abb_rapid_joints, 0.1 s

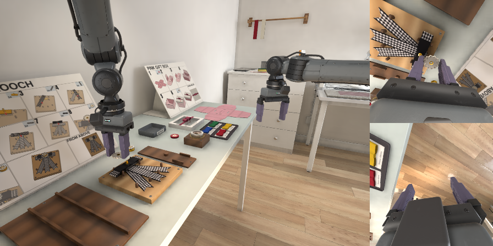R joints 15 -9 -31 77 6 -95 27, 463 12 74, 0 0 -100, 0 -100 0, 94. L joints 22 82 -61 83 -51 -4 62, 300 604 60, 0 1 -100, 44 90 0, 39. Torso joints 611. Base. Camera -258 500 344, 93 -16 -34, -17 -98 -1
T_ROB_R: MoveAbsJ [15.4,-9.1,-31.4,77.5,5.5,-95.4,27.0], vmax, fine, tool0;
T_ROB_R: g_MoveTo 94.0;
T_ROB_L: MoveAbsJ [22.1,81.5,-61.1,82.8,-50.8,-3.7,61.7], vmax, fine, tool0;
T_ROB_L: g_MoveTo 38.8;
Set_torso [610.9];
Set_base [0.0,0.0,0.0];

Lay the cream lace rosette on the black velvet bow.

T_ROB_R: MoveAbsJ [15.4,-9.1,-31.4,77.5,5.6,-95.3,27.0], vmax, fine, tool0;
T_ROB_L: MoveAbsJ [19.9,82.9,-61.7,87.1,-48.2,-4.9,66.1], vmax, fine, tool0;
T_ROB_L: g_MoveTo 34.7;
Set_base [0.0,-0.1,0.0];
